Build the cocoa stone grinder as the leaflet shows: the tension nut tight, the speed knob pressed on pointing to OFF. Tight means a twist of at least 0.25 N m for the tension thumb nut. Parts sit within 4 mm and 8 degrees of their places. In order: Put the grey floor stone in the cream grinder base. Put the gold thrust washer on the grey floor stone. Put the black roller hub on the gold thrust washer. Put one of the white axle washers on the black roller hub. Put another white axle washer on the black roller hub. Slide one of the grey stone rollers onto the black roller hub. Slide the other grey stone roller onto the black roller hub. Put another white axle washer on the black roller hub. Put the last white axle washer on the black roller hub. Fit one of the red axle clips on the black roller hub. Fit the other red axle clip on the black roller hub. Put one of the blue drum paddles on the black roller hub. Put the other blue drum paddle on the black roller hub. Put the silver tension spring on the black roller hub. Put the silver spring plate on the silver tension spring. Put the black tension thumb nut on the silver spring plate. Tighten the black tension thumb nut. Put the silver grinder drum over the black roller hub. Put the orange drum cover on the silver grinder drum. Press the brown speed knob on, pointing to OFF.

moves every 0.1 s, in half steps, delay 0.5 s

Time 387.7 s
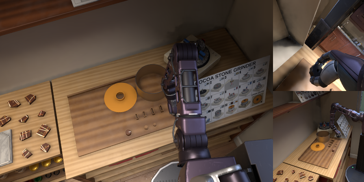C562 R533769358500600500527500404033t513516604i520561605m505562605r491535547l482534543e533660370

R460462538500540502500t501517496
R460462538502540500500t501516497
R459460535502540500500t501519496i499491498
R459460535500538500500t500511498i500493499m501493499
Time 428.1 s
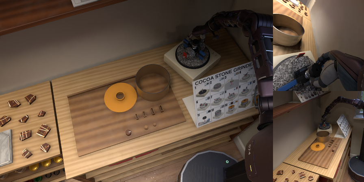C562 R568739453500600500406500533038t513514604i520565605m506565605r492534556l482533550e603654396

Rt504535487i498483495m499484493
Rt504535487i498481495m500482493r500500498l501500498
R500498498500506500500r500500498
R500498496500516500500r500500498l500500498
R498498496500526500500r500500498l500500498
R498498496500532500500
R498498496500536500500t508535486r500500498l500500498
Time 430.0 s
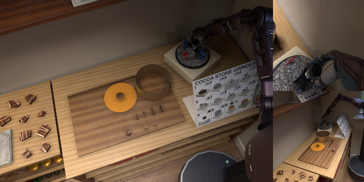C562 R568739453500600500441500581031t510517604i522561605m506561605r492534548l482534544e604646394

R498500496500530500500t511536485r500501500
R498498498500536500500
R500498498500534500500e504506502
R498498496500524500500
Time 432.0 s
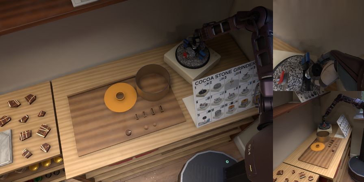C562 R568739452500600500498500600031t510517604i521561605m506561605r491536547l482535543e603647394

R498498498
hold
hold
Rt510519495i497490497m500492497
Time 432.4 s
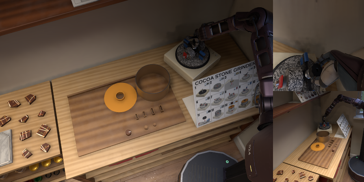C562 R568739452500600500510500599031t510517604i521561605m506561605r491536547l482535543e602649395

Rt499500500i500499500m500499500
Rt500498500i500502500m500502500
R498498498500504498500t501496500i500504500m500504500
Rt503490500i500511500m500510500r500500501l500500501
Rt504484499i499516499m501519499r500499504l501498502
Rt503489500i498510500m501513500r500499503l501498505
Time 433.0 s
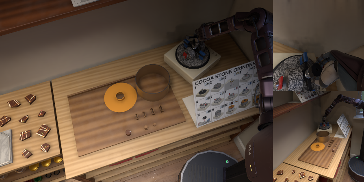C562 R568739452500600500514500599031t510517604i522561605m504560605r491536547l482535543e602649395

Rt502495500m501505500r500499505l500499503
Rt501501500r500500503l500500502
R500498496t500502500l500500501
R500488496r500500502l501499502
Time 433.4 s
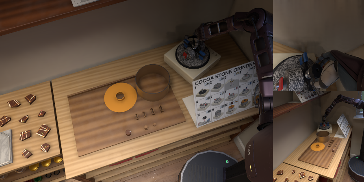C562 R567739452500600500515500599041t510512604i522566605m504565605r491536547l482535543e602649395

R500474498
R500454498
R500434496r500500501l500500501
R500438496e496452484
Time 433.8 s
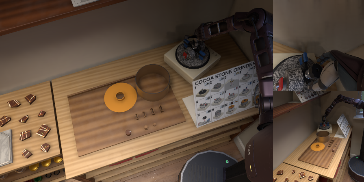C562 R568739452500600500515500599061t513502604i520576605m505576605r491535553l482533547e602649395

R500464496r500499501
R500490498500500500500l500501501
hold
hold
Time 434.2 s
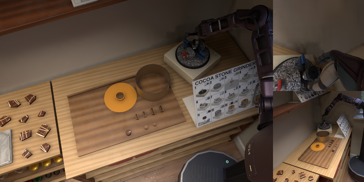C562 R568732452500600500515500599061t512503604i520576605m505576605r491534554l482532549e602645394

R500500496
Rt500499501i499502501m500501500r500500501
Rt500495500i499506500m500504500r500498510l501499503
Rt500490500i498508500m499509500r499510534l501501522
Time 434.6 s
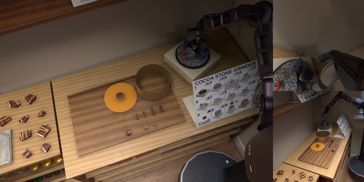C562 R568726452500600500515500599060t512503604i520576605m505576605r492534555l482532550e601638392

Rt500489499i498511498m498512500r497535545l498520539
Rt500491499m498510500r498557534l493550533
Rr499548514l492551516
Rr501521501l497534498
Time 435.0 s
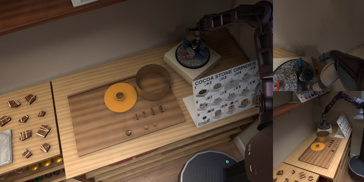C562 R568726452500600500515500599062t512502604i520577606m505576605r492533556l482533550e601638392

Rr500509499l500513495
Rr500504499l501506497
hold
Rl500503498
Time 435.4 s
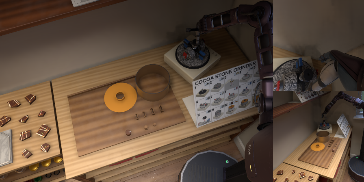C562 R568726452500600500515500599081t512491604i518588604m504588606r489562602l479550590e601639392

hold
hold
hold
hold
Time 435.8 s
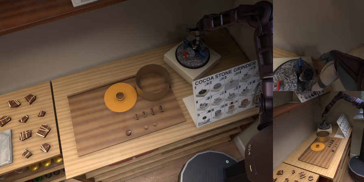C562 R568726452500600500515500599081t512489603i518589604m503590606r490589602l476586587e601639392

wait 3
B502502498
B506506495
B512512490
B519517485
B525522480
B530527476
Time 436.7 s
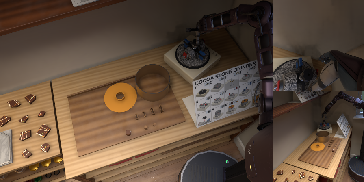C562 R568726452500600500515500599081t512489603i518589604m503590606r489590602l477586587e601639392

B534531471
B539535468
B543538465
B546541462
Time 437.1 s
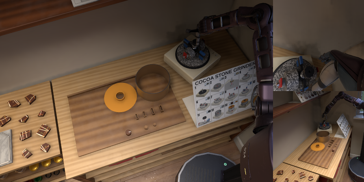C562 R567726449500600500519500598081t512489603i518589604m503590606r489590602l477586587e599638388

B549544460
B551545459
B552545458
B553546457
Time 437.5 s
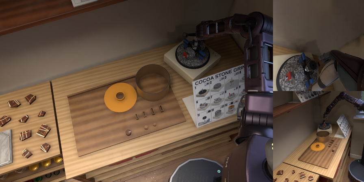C562 R565726441500600500528500596081t512489603i518589604m503590606r489590602l477586587e592638379

B553547457
B551546458
B549544459
B547541461
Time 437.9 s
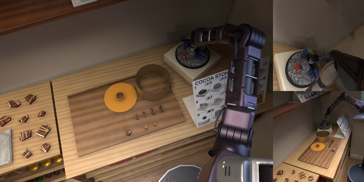C562 R560726431500600500539500592081t512489603i518589604m503590606r489590602l477587586e580638366

B544538464
B540536467
B535532471
B531528475
